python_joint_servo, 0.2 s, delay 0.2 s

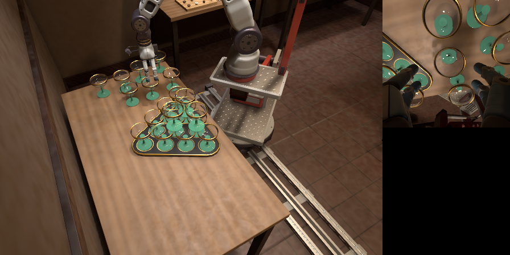R joints 63 22 122 1 36 78, 500 -396 163, 0 1 -100, -77 -63 -1, 103, tips 19 -60 147, 18 60 147, -18 59 147, -18 -60 147. Torso joints 380. Base. Camera 1377 217 927, -61 -28 -75, -39 92 -2
arm.servo_j([1.091, 0.386, 2.137, 0.009, 0.623, 1.359])
arm.gripper.move(0.103)
arm.move_thumb(0.019, -0.060, 0.147)
arm.move_index(0.018, 0.060, 0.147)
arm.move_middle(-0.018, 0.059, 0.147)
arm.move_ring(-0.018, -0.060, 0.147)
torso.move(0.380)
base.move(0.000, 0.000, 0.000)

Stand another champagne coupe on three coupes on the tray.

arm.servo_j([1.105, 0.469, 2.144, -0.006, 0.532, 1.401])
arm.gripper.move(0.104)
arm.move_middle(-0.018, 0.060, 0.147)
